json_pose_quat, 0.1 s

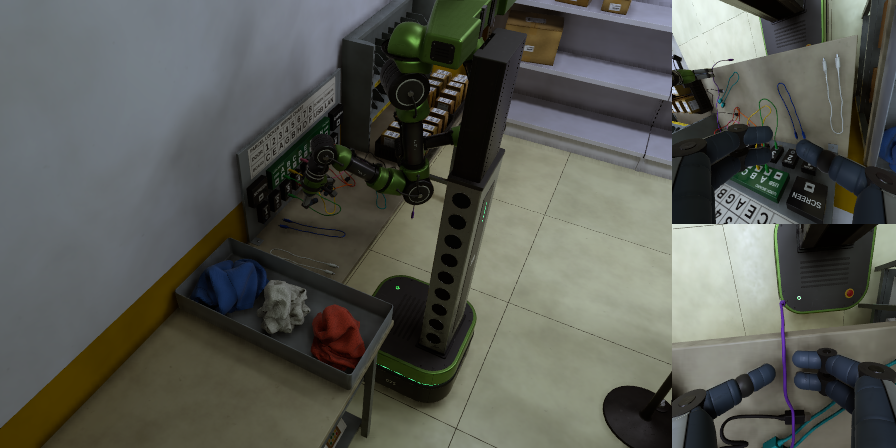R 213 -239 22, 2 3 -100, 0 100 3, 16, tips 0 -17 128, 12 16 130, -12 16 129. L 300 323 314, 10 -46 -88, 24 87 -43, 22, tips 0 20 129, 12 -19 130, -12 -19 130. Base. Camera -438 1565 1490, 36 -65 -67, -87 -48 1
{"right": {"position": [0.213, -0.239, 0.022], "rotation": [0.009, -0.002, 1.000, 0.017], "gripper": 0.016, "thumb": [0.000, -0.017, 0.128], "index": [0.012, 0.016, 0.130], "middle": [-0.012, 0.016, 0.129]}, "left": {"position": [0.300, 0.323, 0.314], "rotation": [0.078, 0.108, 0.964, -0.232], "gripper": 0.022, "thumb": [0.000, 0.020, 0.129], "index": [0.012, -0.019, 0.130], "middle": [-0.012, -0.019, 0.130]}, "base": [0.000, 0.000, 0.000]}

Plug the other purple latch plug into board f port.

{"right": {"position": [0.213, -0.238, 0.009], "gripper": 0.013, "thumb": [0.000, -0.016, 0.129], "index": [0.012, 0.015, 0.131], "middle": [-0.012, 0.015, 0.130]}, "left": {"thumb": [0.000, 0.021, 0.129], "middle": [-0.012, -0.018, 0.130]}}
